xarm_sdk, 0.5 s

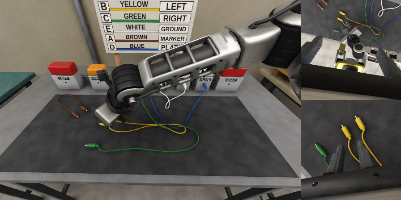R 379 130 64, 27 42 -87, 84 -55 0, 27. L 431 107 430, 0 0 -100, 0 -100 0, 110. Base. Head 0 43. Camera 123 0 386, 73 0 -68, 0 -100 0
right.set_servo_cartesian([379.2, 130.0, 64.4, 180.0, -30.0, 57.0])
right.set_gripper_position(205)
left.set_servo_cartesian([430.8, 106.9, 430.0, 180.0, -0.1, 0.1])
left.set_gripper_position(850)
base.move(0.0, 0.0, 0.0)
head.move(0.0, 42.9)

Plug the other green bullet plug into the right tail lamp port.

right.set_servo_cartesian([337.8, 164.7, 52.4, 180.3, -29.8, 75.6])
left.set_servo_cartesian([430.5, 106.8, 430.1, 180.0, -0.1, 0.1])
base.move(0.1, 0.0, 0.0)
